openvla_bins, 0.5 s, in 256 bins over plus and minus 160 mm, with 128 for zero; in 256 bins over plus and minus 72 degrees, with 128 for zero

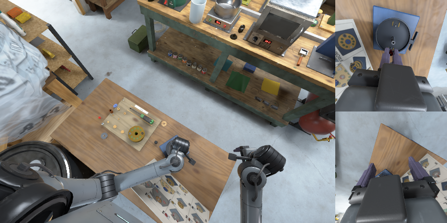R 331 233 675, 0 38 93, 5 92 -38, 94. L 56 231 846, 0 37 93, 83 -51 21, 13. Base. Camera 965, 0 -38 -93

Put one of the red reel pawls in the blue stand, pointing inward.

128 128 128 128 128 128 255 130 136 145 128 128 128 0 128 128 128
